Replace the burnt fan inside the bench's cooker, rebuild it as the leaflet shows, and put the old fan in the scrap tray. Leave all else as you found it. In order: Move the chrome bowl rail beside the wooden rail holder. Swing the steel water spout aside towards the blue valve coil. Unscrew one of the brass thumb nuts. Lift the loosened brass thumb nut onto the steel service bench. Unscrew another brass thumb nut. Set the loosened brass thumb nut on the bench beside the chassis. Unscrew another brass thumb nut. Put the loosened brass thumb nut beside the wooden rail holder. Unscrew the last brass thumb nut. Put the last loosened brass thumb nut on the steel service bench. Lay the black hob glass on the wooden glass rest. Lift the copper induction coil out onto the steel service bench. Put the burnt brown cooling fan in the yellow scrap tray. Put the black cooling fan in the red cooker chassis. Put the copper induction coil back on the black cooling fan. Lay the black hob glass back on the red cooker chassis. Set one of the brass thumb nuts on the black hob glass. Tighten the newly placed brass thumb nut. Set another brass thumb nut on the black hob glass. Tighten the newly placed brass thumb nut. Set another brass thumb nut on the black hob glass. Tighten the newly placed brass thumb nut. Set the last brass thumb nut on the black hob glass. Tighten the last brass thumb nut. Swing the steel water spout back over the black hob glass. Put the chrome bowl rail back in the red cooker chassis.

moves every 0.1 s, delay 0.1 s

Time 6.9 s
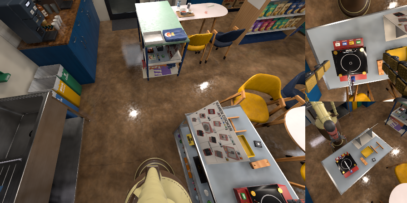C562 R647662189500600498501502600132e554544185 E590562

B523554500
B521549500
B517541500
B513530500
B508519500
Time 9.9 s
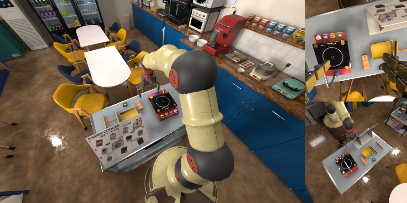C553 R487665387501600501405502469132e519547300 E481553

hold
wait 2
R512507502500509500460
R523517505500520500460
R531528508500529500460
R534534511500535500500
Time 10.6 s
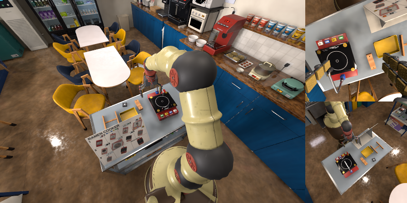C553 R494672390502600500400502496132e521549304 E481553

R536538511501537500500
R536537510501537500500
R536536508501538499460
R536536508501538499460
R536536509501537499460
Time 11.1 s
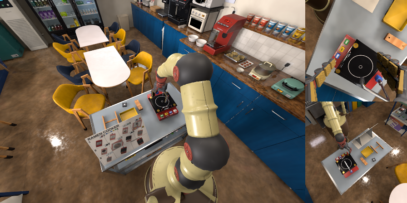C554 R512693395501600498422502563101e526558316 E481553

R535535509501536500460
R529532508501530500460
R521528506501521499460
R512523503501511499460
R505517501501505499468
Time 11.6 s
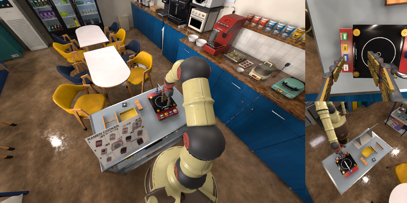C554 R525711400500600498460502592055e531567326 E481553

R501508500
hold
hold
R500499498501500500500
hold
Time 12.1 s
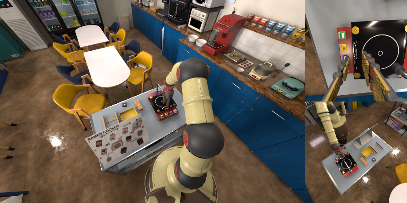C554 R526713400501600499462502592033e531568327 E481553

hold
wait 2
R500497499
R499496498
hold
hold
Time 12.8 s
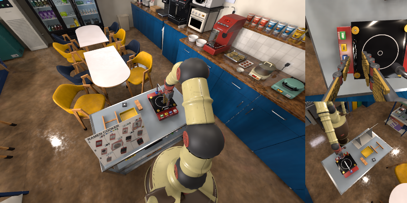C554 R526713400501600499462501592033e531568327 E481553

hold
R506507500
R510515501
R509519501
R505518501500501500468
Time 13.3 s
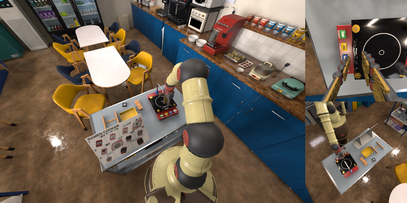C554 R528718401501600499462502592033e532571330 E481553

R502517500
R501514499
R500507499
hold
R500498498
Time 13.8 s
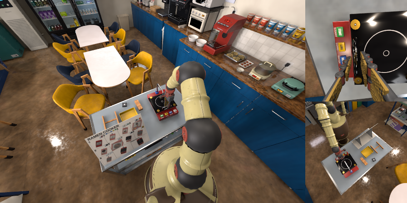C554 R529725401501600498463502593017e533575333 E481553

hold
hold
hold
R500488499
R500478499500499500500
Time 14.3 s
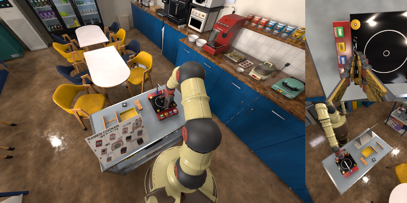C554 R529725401501600499463502593007e533574332 E481553

R500472498500495500500
R497472499500491500500
R486476502500485500500
R472483507500480500500
R457490513499476500500
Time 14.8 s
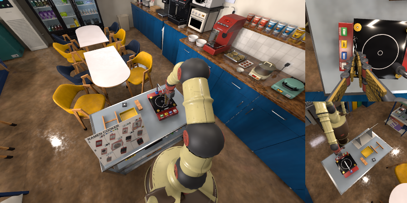C553 R525712402501600499447501585007e529568328 E481553

R448495517500474500500
R448499516500474500500
R451500513500475501500
R452497513501475501500
R452495514501475501500
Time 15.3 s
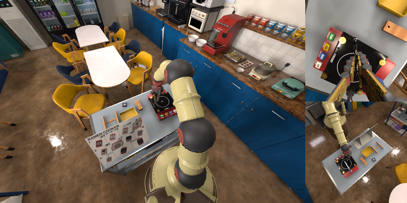C554 R499711409502600499414503550007e517574332 E481553

R450495514501475501500
R450499513500475501500
R450500513500475501500
R450502513500475501500
R452505513501473501500
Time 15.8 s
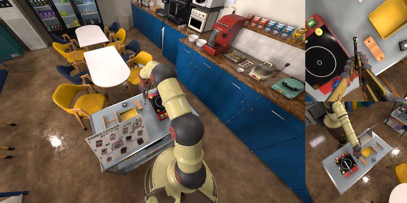C554 R472711417502600500400502505007e502583338 E481553

R457509512501472501500
R471518508501475501500
R485525504501479501500
R497527500500485501500
R502523499500491501500
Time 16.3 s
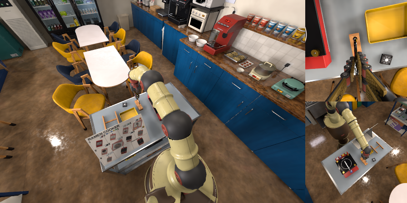C554 R456721422502600501408502460007e495595342 E481553

R503520497501495501500
R502516498
R501508498
R501501499500500500500
hold
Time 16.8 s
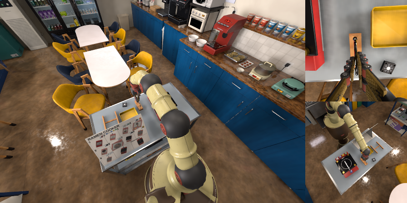C554 R456730421501600501411502454007e493599344 E481553

hold
R502497500
hold
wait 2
R502498499
hold
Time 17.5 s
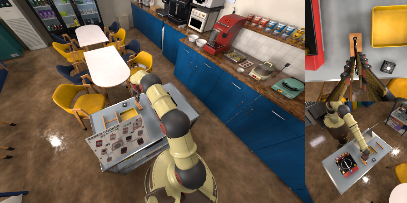C554 R456730421501600501411502454007e494599344 E481553

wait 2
R502503500499500501500
R502509500499501502500
R502511500
R502509500
R502503499
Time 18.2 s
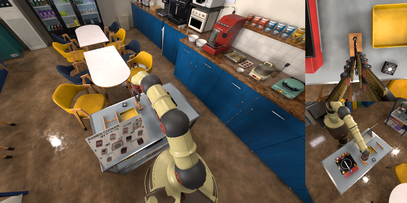C554 R456734422500600500411500455007e494603345 E481553

hold
hold
R501498499
R501499500
R501504500
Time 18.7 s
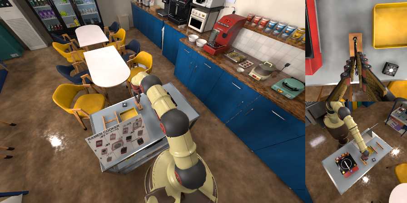C554 R456735422500600500411500455007e494603346 E481553

R501509500
R502508499
R502503499500500500525
R502500499
hold
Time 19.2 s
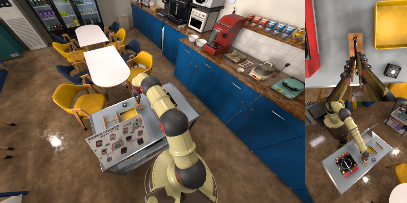C554 R456738422500600500411500455007e493606347 E481553

R501501499
hold
R501498499
hold
hold
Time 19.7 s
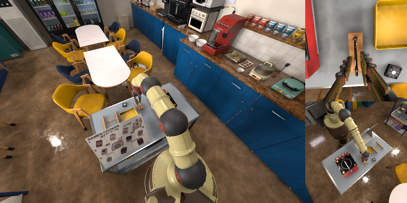C554 R456739422500600500411500455032e493606346 E481553

hold
hold
R503486501
R507475505
R518472515501501500505
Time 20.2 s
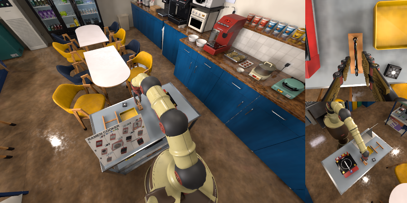C554 R457735422500600500411500455032e495602346 E481553

R531478523500502500500
R537480532
R539481536500502500500
R539482534500502499505
R539481533500502499500
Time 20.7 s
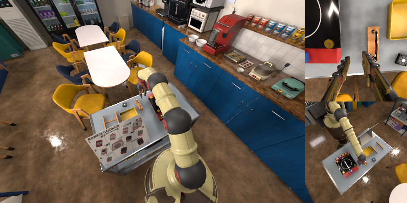C554 R473724438500600500409500458037e505604352 E481553

R539480532501502499497
R540481533501502499500
R542481534501502500500
R542482533501502500507
R537484523501502499500
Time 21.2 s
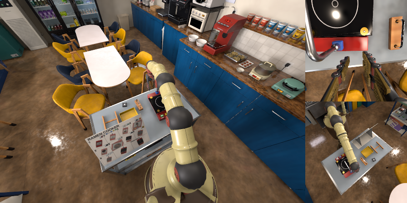C554 R495715457500600500408500461034e516612360 E481553

R529488509
R520491490
R514495476501500500466
R507496476
R503498484
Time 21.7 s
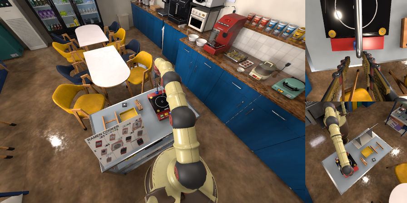C554 R507711455501600501407501462034e521603357 E481553

R501500493499500499500
hold
hold
hold
hold
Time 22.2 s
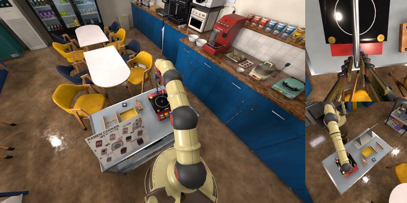C554 R507711453501600500407501462012e521603357 E481553

hold
R504489500
R504483500501501500500
R503479499501505500500
R503484499501510499500
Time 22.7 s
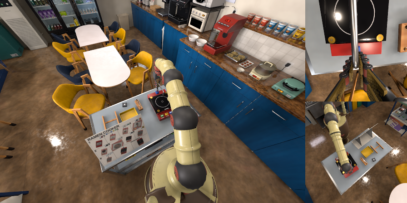C554 R508708453500600500407500464011e522600355 E481553

R500491498500521499500
R499496498500533500500
R499498498500539500500
R499498498500541500500
R500497498500542500500
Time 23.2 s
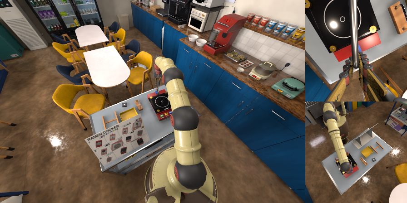C554 R507706453502600500401502517011e521599355 E481553

R501497497500543500500
R501497497500543501500
R501498497500542501500
R501498498500542500500
R500497498500543500500
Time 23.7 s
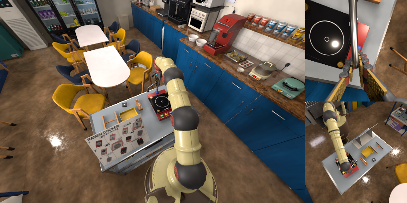C554 R507706453501600499444501583011e522598355 E481553

R500497498500543500500
R500498498500542500500
R500498498500542500500
R500497498500543500500
R500497498500543500500
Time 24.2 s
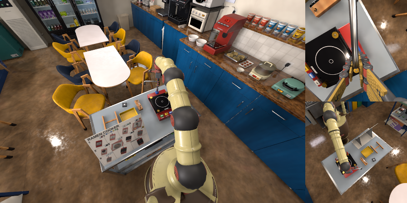C554 R507705454500600498522502598011e522598355 E481553

R500498498501542500500
R500498498501542500500
R500498497500541500500
R500498497500534501500
R500498498501525500500
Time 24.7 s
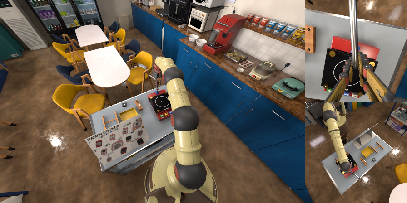C554 R507706454499600498584502554011e522598355 E481553

R500498499501514500500
R500498498500505500500
hold
hold
hold
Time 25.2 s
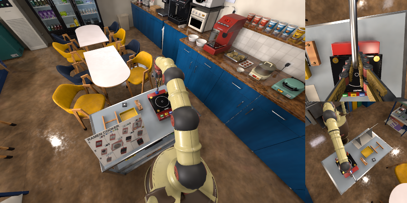C554 R508706454499600499593502538011e522598355 E481553

hold
hold
R499497498
hold
R499498498
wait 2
R500501496
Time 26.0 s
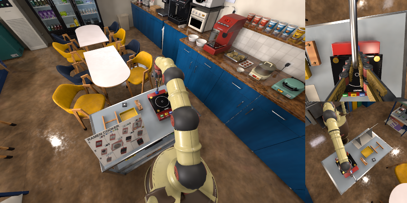C554 R507706454499600499593501538011e521598355 E481553

R500505495
R499506496
R499505498
R499503499
hold
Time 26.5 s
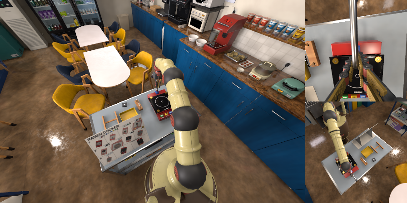C554 R507709453499600499593501538011e521599355 E481553

hold
hold
R500501498
R501505498
R501508498
R500507499
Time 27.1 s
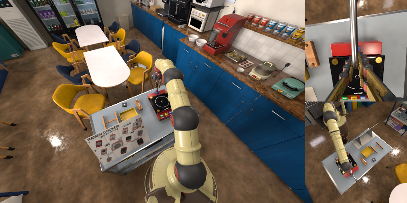C554 R507711453499600499593501538011e521600355 E481553

hold
R500504498
R500501498
R500498498
R500495498
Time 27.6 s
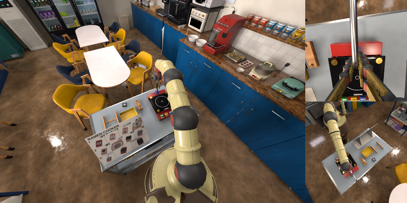C554 R507712454499600499593502538011e521600356 E481553

R500493498
hold
hold
R500494498
R500497498500500500523
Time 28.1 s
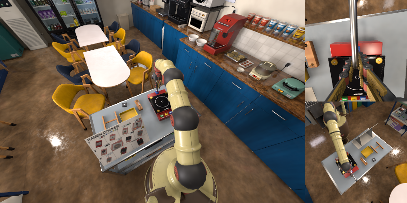C554 R507711453499600499593502538011e521599354 E481553

hold
hold
R500498498
hold
hold
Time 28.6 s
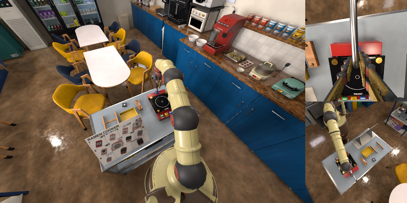C554 R507711453499600499593502538027e521600356 E481553

hold
hold
hold
hold
R505498487
R510498477
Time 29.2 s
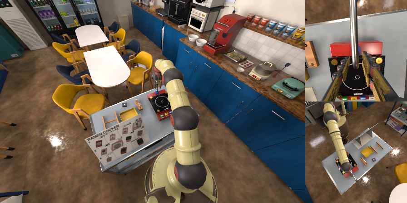C554 R507712453499600499593502538034e522598354 E481553

R516500477501502500500
R523504484500504500510
R531512499499506500500
R537518513500507500500
R539522517500508500500
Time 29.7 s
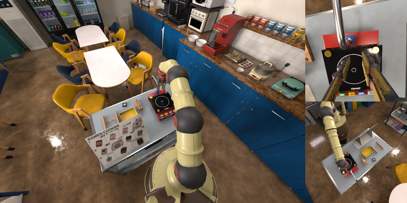C554 R520715448499600499595502531034e529597355 E481553

R535521515500507500500
R523520508500504500500
R511519501501502499474
R502518497
R500516497
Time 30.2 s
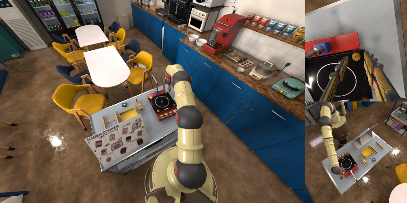C554 R532728452498600498597502523044e533608358 E481553

R500509499
hold
hold
hold
hold
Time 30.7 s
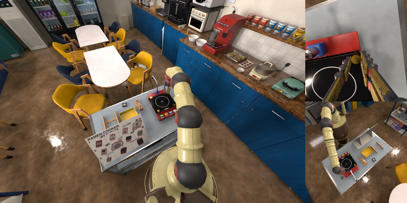C554 R533732452499600499597502523026e534610359 E481553

hold
R500497499500476500500
R500497500500451500500
R500497501501441500500
R500497501501441500500
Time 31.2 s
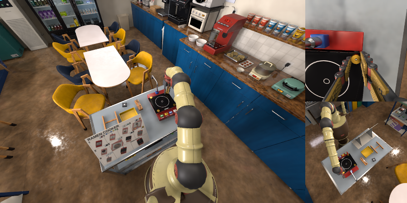C554 R532732452499600498576502564025e534610360 E481553

R499497502500441500500
R499498502500441500500
R498498502500441501500
R498497501500441501500
R497498501500440500500
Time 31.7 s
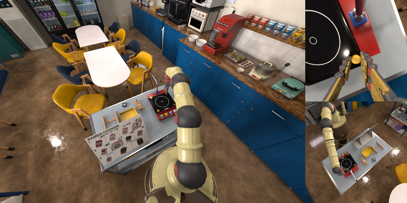C554 R531732453501600498476502597025e534611361 E481553

R497498501501440500500
R497498500501441500500
R497498500500441500500
R497498499500441501500
R497498498500441501500
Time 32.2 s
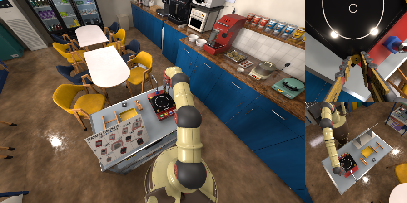C554 R532732452502600500402502521025e533611361 E481553

R498498498500441501500
R498498497500440501500
R498498497500440501500
R498498497500441500500
R499498497500441500500
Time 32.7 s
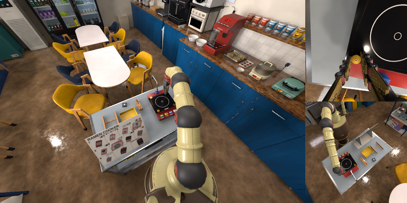C554 R532732451501600501438502421025e533610360 E481553

R499498497500441500500
R500498497500441500500
R500498497500441500500
R501498498500442500500
R501498498500442500500
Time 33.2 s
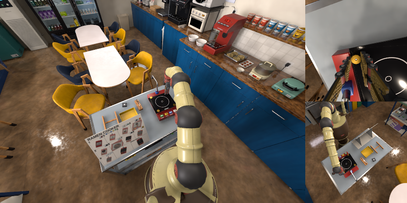C554 R533732452499600501544502410025e534609359 E481553

R502498499500441500500
R501498500500445500515
R501498500501466500508
R501498500501488500500
hold
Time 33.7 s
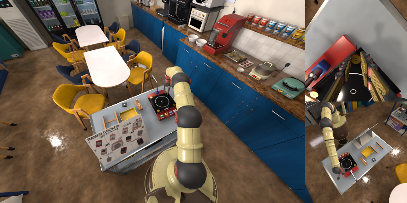C554 R533732453498600500597502474027e534610360 E481553

hold
hold
hold
hold
R499498498500504500510
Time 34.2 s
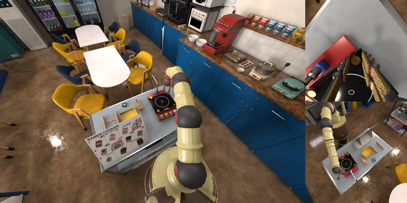C554 R533732453498600500597502474033e534610360 E481553

R499498499500524500500
R499498499500546499500
R499498499500556499500
R498498499500558500500
R499498499501559500500
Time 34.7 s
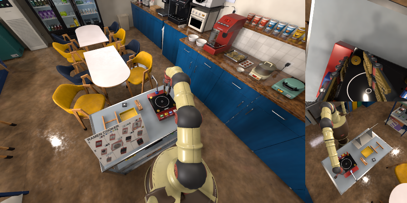C554 R533732452499600500558501419043e534610360 E481553

R499498499501559500500
R499497498500559500500
R498497498500558500500
R499498498500558500500
R499498499500558500500
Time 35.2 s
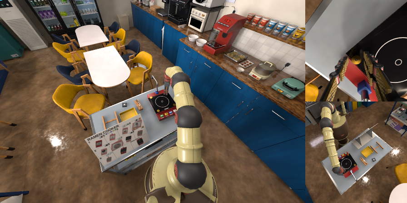C554 R532732451500600502453502412043e533610360 E481553

R500498499500559500500
R500498499500559500500
R500498499500558500500
R500498499500558500500
R500497498500558500500
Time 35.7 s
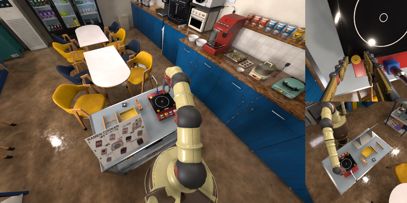C554 R532732451502600500400502503043e533610360 E481553

R500497498500558500500
R500497498500559500500
R500498498500559500500
R500498498500558500500
R499498498500558500500
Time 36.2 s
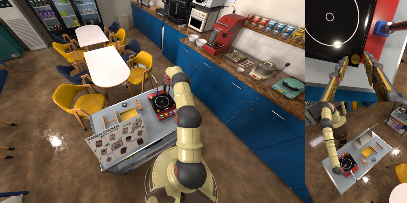C554 R531732452501600498458502591043e534610360 E481553

R499498498501558500500
R499498498500558500500
R499497498500559500500
R499498499500559500472
R499498498500558500500
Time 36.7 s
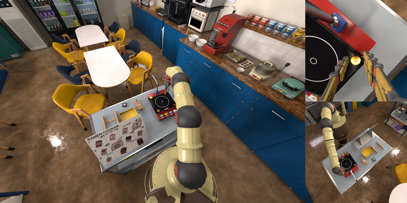C554 R532732453499600498563502578043e534610360 E481553

R500498498500554499500
R500498498500534499500
R499498498
hold
R499498499501500500500
